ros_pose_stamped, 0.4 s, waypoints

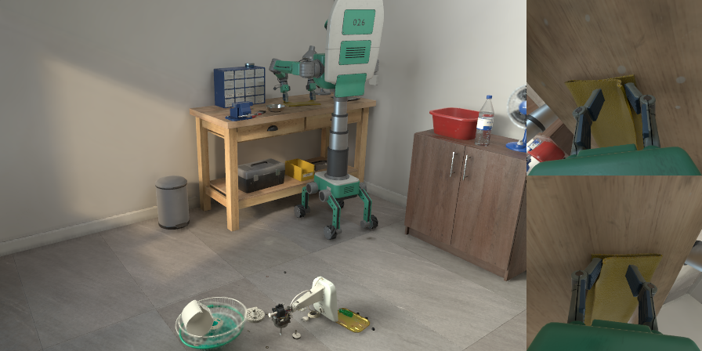R 525 -98 909, -37 7 -93, -92 13 38, 41. L 560 148 908, -37 6 -93, 92 -13 -37, 36. Base. Camera -2743 2031 1594, 84 -43 -33, -45 -89 0
right_pose: {position: {x: 0.5247, y: -0.0976, z: 0.9087}, orientation: {x: 0.641, y: -0.743, z: -0.150, w: 0.120}}
right_gripper: {position: 0.0408}
left_pose: {position: {x: 0.5602, y: 0.1476, z: 0.9080}, orientation: {x: -0.741, y: -0.644, z: 0.120, w: 0.146}}
left_gripper: {position: 0.0360}
base: {forward: 0.0000, left: 0.0000, turn_left: 0.000}

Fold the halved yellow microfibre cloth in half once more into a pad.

right_pose: {position: {x: 0.5351, y: -0.0968, z: 0.9606}, orientation: {x: 0.575, y: -0.800, z: -0.135, w: 0.105}}
left_pose: {position: {x: 0.5671, y: 0.1478, z: 0.9703}, orientation: {x: -0.666, y: -0.725, z: 0.108, w: 0.135}}
base: {forward: 0.0000, left: -0.0001, turn_left: 0.000}
